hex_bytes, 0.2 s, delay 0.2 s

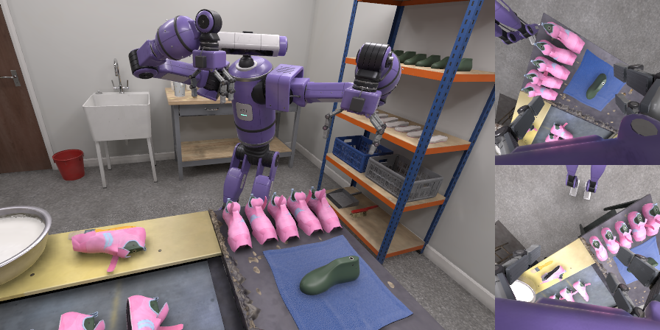R -125 225 970, 0 100 0, 89 0 -45, 128. L 321 291 750, -5 100 1, 86 5 -51, 128. Camera 663, 2 45 89, 100 -5 0

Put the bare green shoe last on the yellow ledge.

80080080080080080000176B88685682A7F08A5000
